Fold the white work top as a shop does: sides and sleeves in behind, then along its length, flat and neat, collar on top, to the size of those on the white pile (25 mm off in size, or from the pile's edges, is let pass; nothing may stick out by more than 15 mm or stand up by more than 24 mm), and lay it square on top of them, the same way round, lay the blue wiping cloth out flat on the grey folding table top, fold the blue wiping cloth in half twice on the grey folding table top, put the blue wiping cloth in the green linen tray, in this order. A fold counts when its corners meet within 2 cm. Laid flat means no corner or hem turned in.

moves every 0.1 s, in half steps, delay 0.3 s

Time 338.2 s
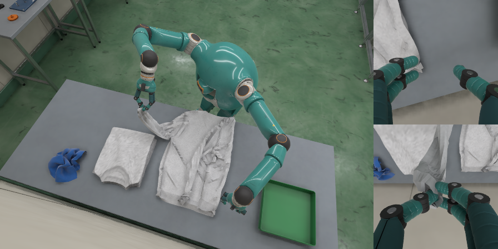C562 R449716384479585452595507470000t500495643i512506646m488505645e442690481 L554773281500600496576498435049t500534646i512468646m488468647e603720339

R551486480493496497500 L528488505496508501500
R534490487496498498500 L518492502498506501500
R514496493
hold
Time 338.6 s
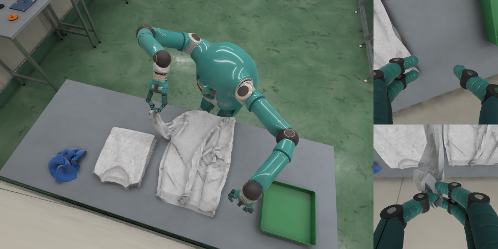C562 R464711378481582446596504473000t500495643i512506646m488505645e447687475 L562770282500600492570495429049t500534646i512468646m488467647e611715343

L500500500
hold
hold
hold
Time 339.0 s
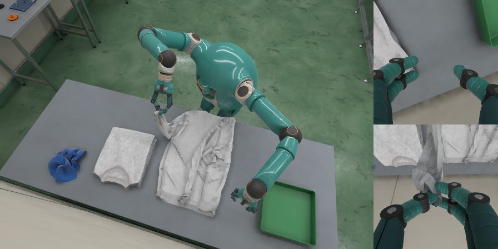C562 R469710377482581444596503473000t500495643i512506646m488505645e448686473 L564769282499600491568494427049t500534646i512468646m488467647e613713344

hold
hold
hold
hold
